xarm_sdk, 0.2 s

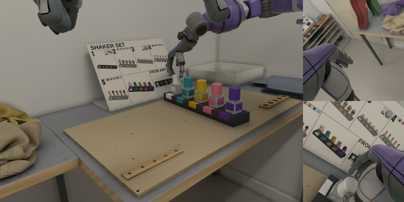R 487 -468 129, 1 1 -100, 73 -68 0, 41, tips 14 18 124, 25 74 126, 6 75 126, -10 43 57. L 431 329 331, 0 1 -100, -94 -34 0, 96, tips 15 12 123, 21 -106 124, 4 -106 125, -13 -107 122. Base. Camera 388 512 318, 20 -93 -30, -98 -20 -5
right.set_servo_cartesian([487.0, -468.2, 128.6, 180.0, -0.5, 46.8])
right.set_gripper_position(362)
right.move_thumb(14.2, 18.3, 124.4)
right.move_index(25.2, 73.7, 125.7)
right.move_middle(5.9, 74.7, 126.2)
right.move_ring(-10.0, 42.7, 57.5)
left.set_servo_cartesian([430.7, 329.4, 331.3, -179.8, 0.3, -70.4])
left.set_gripper_position(850)
left.move_thumb(15.0, 12.0, 123.1)
left.move_index(21.1, -105.7, 124.2)
left.move_middle(4.0, -106.2, 125.3)
left.move_ring(-12.5, -106.9, 121.5)
base.move(0.0, 0.0, 0.0)

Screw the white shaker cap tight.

right.set_servo_cartesian([485.4, -465.8, 167.5, 180.0, -0.4, 46.8])
right.set_gripper_position(423)
right.move_thumb(14.8, 16.0, 124.4)
right.move_index(24.1, 77.2, 125.6)
right.move_middle(5.9, 78.4, 125.8)
right.move_ring(-10.0, 40.1, 64.1)
left.set_servo_cartesian([430.5, 329.5, 331.3, -179.8, 0.3, -70.4])
base.move(0.1, 0.0, 0.0)
